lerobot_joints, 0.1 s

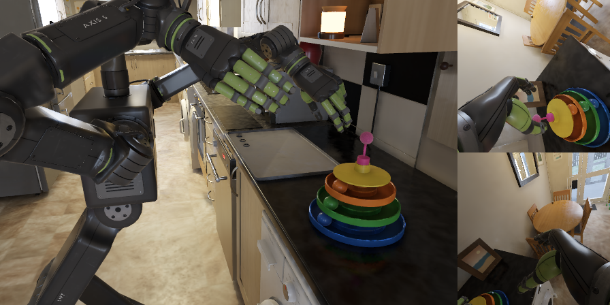R joints 44 129 15 132 97 -91 136, 294 -378 432, 79 6 -61, 8 -100 0, 96, tips 15 -12 123, 21 106 124, 4 106 125, -13 107 122, -28 104 102. L joints 116 0 -87 74 88 -58 -8, 515 -173 300, 51 6 -85, -18 98 -3, 73, tips 15 -2 124, 24 -91 125, 6 -91 125, -10 -40 66, -22 -39 60. Torso joints 430. Base. Camera 128 -881 528, 18 91 -37, 98 -20 -1
{"right_j1.pos": 44.1, "right_j2.pos": 128.6, "right_j3.pos": 14.8, "right_j4.pos": 132.4, "right_j5.pos": 97.3, "right_j6.pos": -91.1, "right_j7.pos": 135.7, "right_grip.pos": 100, "right_thumb_x.pos": 14.9, "right_thumb_y.pos": -11.9, "right_thumb_z.pos": 123.1, "right_index_x.pos": 21.1, "right_index_y.pos": 105.6, "right_index_z.pos": 124.2, "right_middle_x.pos": 3.9, "right_middle_y.pos": 106.2, "right_middle_z.pos": 125.3, "right_ring_x.pos": -12.6, "right_ring_y.pos": 106.7, "right_ring_z.pos": 121.6, "right_little_x.pos": -28.2, "right_little_y.pos": 104.4, "right_little_z.pos": 102.2, "left_j1.pos": 116.0, "left_j2.pos": -0.2, "left_j3.pos": -86.9, "left_j4.pos": 73.9, "left_j5.pos": 87.8, "left_j6.pos": -58.2, "left_j7.pos": -7.6, "left_grip.pos": 76, "left_thumb_x.pos": 15.1, "left_thumb_y.pos": -2.5, "left_thumb_z.pos": 124.2, "left_index_x.pos": 24.2, "left_index_y.pos": -90.6, "left_index_z.pos": 125.2, "left_middle_x.pos": 6.1, "left_middle_y.pos": -91.2, "left_middle_z.pos": 125.4, "left_ring_x.pos": -10.1, "left_ring_y.pos": -39.9, "left_ring_z.pos": 66.1, "left_little_x.pos": -21.5, "left_little_y.pos": -39.0, "left_little_z.pos": 59.6, "t1.pos": 430.3, "forward.pos": 0.0, "left.pos": 0.0, "turn_left.pos": 0.0}

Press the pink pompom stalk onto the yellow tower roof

{"done": true}
